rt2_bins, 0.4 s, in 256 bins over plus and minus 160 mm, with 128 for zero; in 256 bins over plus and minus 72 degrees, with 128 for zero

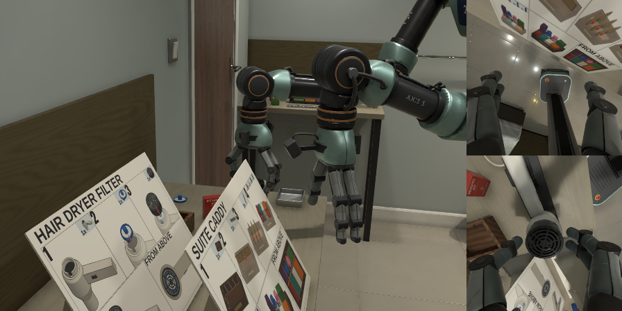R 546 -206 174, -1 0 -100, -72 69 1, 69, tips 0 -44 145, 12 43 146, -12 43 147. L 517 171 252, 0 0 -100, 0 -100 0, 126, tips 0 75 145, 12 -74 147, -12 -74 147. Base. Camera 842 884 581, -21 -93 -29, -98 22 2

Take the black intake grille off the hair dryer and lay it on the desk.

0 128 128 128 127 128 47 112 128 128 128 128 128 128 128 128 128 128 128 128 128 128 128 0 128 128 128 128 128 128 128 128 128 128 128 128
